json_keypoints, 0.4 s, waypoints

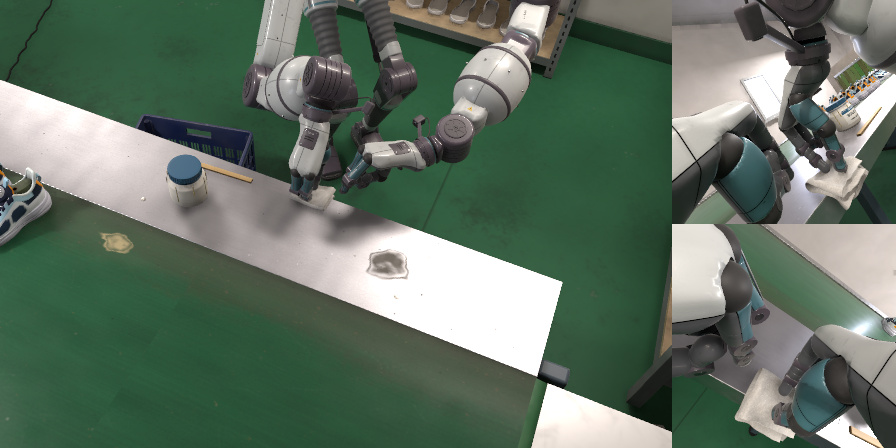R 768 -448 826, -1 0 -100, 69 -72 -1, 3, tips 21 41 153, 24 75 154, 9 54 91. L 825 -384 865, 3 -68 -73, -4 73 -69, 0, tips 30 -55 100, 26 -59 153, 8 -54 93. Camera 1678 -797 1997, -55 25 -80, 37 93 4
{"right": {"points": [769.8, -448.3, 946.4, 760.1, -439.7, 826.5, 776.0, -456.3, 826.2], "thumb": [21.4, 41.3, 153.3], "index": [23.8, 75.3, 154.3], "middle": [8.9, 54.1, 90.7]}, "left": {"points": [821.6, -301.5, 952.8, 825.0, -376.4, 858.6, 825.8, -391.0, 872.3], "thumb": [30.0, -54.6, 99.8], "index": [25.9, -59.3, 153.5], "middle": [8.4, -54.0, 93.3]}}

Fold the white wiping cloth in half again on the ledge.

{"right": {"points": [770.7, -449.1, 944.6, 760.6, -439.8, 824.7, 777.1, -457.1, 824.4], "thumb": [21.6, 41.4, 153.3], "index": [23.2, 76.9, 154.0], "middle": [8.9, 54.1, 91.6]}, "left": {"points": [809.4, -343.4, 931.2, 806.6, -418.1, 836.8, 806.2, -432.7, 850.5], "thumb": [30.2, -54.9, 100.4], "index": [25.8, -58.7, 153.6], "middle": [9.2, -54.8, 93.1]}}
